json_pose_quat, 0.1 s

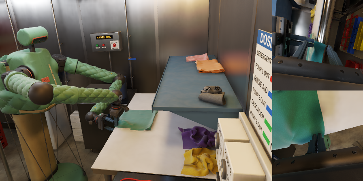R 721 -99 915, -9 0 -100, 1 -100 0, 4. L 688 -93 895, 95 -29 -9, -8 3 -100, 60. Base. Camera 1308 -1341 1646, -30 89 -34, 95 30 -8
{"right": {"position": [0.721, -0.099, 0.915], "rotation": [0.000, 0.999, 0.006, -0.047], "gripper": 0.004}, "left": {"position": [0.688, -0.093, 0.895], "rotation": [0.403, -0.440, 0.592, -0.541], "gripper": 0.060}, "base": [0.000, 0.000, 0.000]}

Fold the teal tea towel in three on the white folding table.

{"right": {"position": [0.720, -0.099, 0.915], "gripper": 0.007}, "left": {"position": [0.687, -0.094, 0.895], "rotation": [0.404, -0.441, 0.592, -0.540]}}
